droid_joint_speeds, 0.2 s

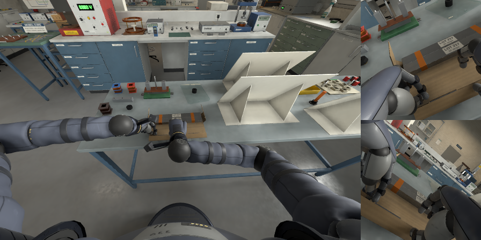R joints 48 16 -80 119 -9 -97 76, 479 31 35, 41 3 -91, 91 6 41, 18, tips 14 23 125, 15 69 125, 7 44 74, -10 40 66, -21 39 60. L joints 79 54 -99 125 -139 61 -84, 475 132 14, -5 -30 -95, -99 -9 8, 0, tips 11 -54 120, 23 -50 122, 6 -44 66, -10 -41 60, -22 -40 55. Torso joints 669. Base. Head 0 49. Camera 124 -1 518, 66 0 -75, 0 -100 0

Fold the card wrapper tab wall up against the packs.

[0.00, 0.00, 0.01, -0.03, 0.01, 0.03, 0.00, 0.97, 0.001, 0.006, 0.000, 0.000, 0.000, 0.000, 0.000, 0.000, 0.000, 0.000, 0.000, 0.000, 0.000, 0.000, 0.000, -0.01, -0.02, 0.00, -0.03, -0.01, -0.01, 0.00, 1.00, 0.000, 0.000, 0.000, 0.000, 0.000, 0.000, 0.000, 0.000, 0.000, 0.000, 0.000, 0.000, 0.000, 0.000, 0.000, 0.000, 0.000, 0.000, 0.00, 0.00, 0.00]
